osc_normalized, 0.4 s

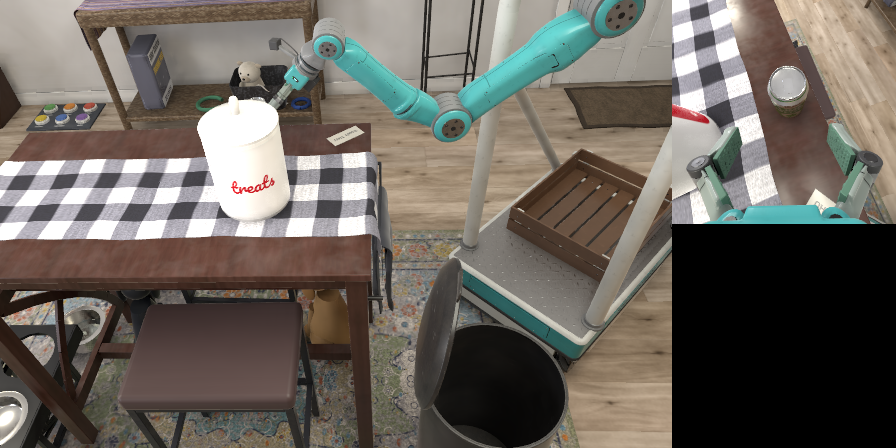R 911 -517 1077, 33 -56 -76, -88 -47 -4, 96. Camera 1594 527 1815, -45 -56 -70, -74 67 -7

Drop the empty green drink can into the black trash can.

[0.003, -0.116, 0.026, -0.009, 0.055, 0.070, -1.00]
